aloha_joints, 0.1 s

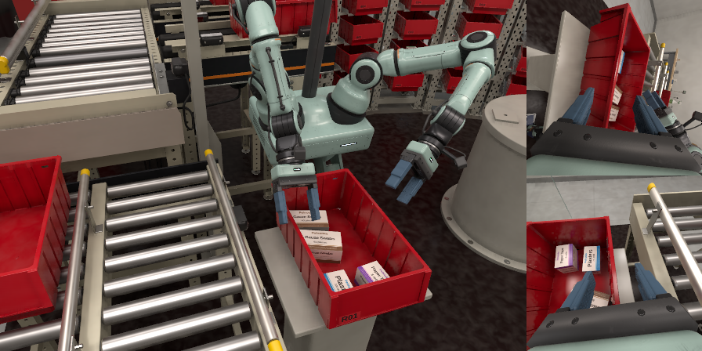R joints -18 14 -26 129 18 -22 141, 426 -253 179, 73 -9 -68, 2 -99 14, 71. L joints 49 47 69 116 129 -15 47, 409 21 180, 36 -73 -58, 1 -62 79, 70. Torso joints 280. Camera 1016 -523 787, -76 23 -60, 29 96 0
[0.849, 0.818, 1.196, 2.026, 2.258, -0.261, 0.818, 0.75, -0.320, 0.239, -0.458, 2.260, 0.312, -0.380, 2.459, 0.75, 0.280]

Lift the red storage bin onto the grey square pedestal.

[1.010, 0.811, 1.369, 2.063, 2.315, -0.364, 0.762, 0.75, -0.481, 0.076, -0.558, 2.338, 0.593, -0.343, 2.157, 0.75, 0.280]
